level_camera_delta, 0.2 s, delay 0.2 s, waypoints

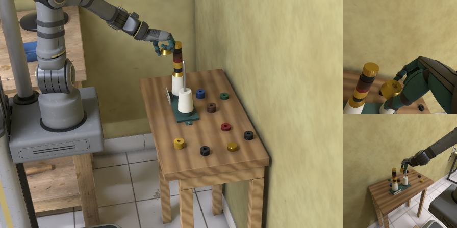R -44 899 1741, 36 91 22, 90 -28 -33, 26, tips 8 -3 104, 17 44 103, 5 29 64. Base. Camera 1129, -2 55 83, 100 5 0

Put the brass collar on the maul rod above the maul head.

R556476439500502499485t502509501i500492496m500500500 B500500500
